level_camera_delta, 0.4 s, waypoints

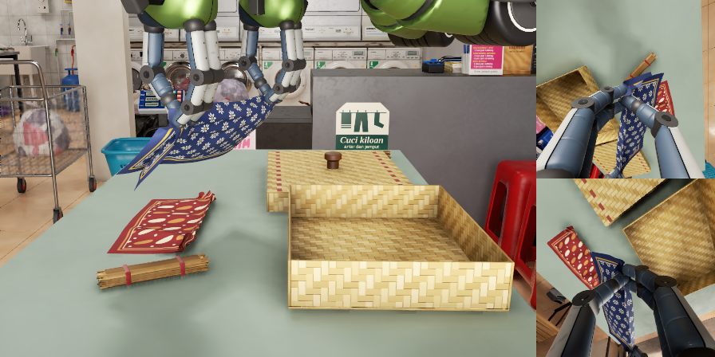R 4 86 803, 0 100 1, 88 0 -48, 0, tips 0 -5 146, 12 4 147, -12 4 147. L -94 86 624, 0 100 0, -88 0 48, 0, tips 0 3 145, 12 -7 147, -12 -5 147. Base. Camera 1088, 0 25 97, 100 1 0

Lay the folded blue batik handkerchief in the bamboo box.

R500500500t500527483i500477487m500479488 L500500500500500500501t500474483i500522488m500522487 B499470552
